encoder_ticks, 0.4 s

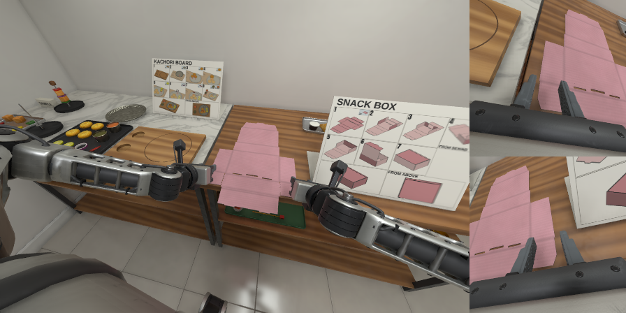R joints 56 38 -86 119 5 -69 -95, 484 -64 899, 79 22 -57, 18 -98 -12, 42. L joints 66 69 -103 134 -2 -65 -76, 438 250 900, 82 2 -57, 11 -99 12, 39. Torso joints 420. Base. Head 20 43. Camera 118 29 1299, 69 25 -68, 35 -94 0
2686,2480,1073,3404,2110,1262,969,42,2797,2837,879,3569,2028,1306,1188,39,420,0,0,2048,2278,2535

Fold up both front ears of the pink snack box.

2671,2462,1067,3361,2089,1290,977,42,2776,2812,876,3524,2003,1324,1207,39,420,0,0,2048,2276,2534
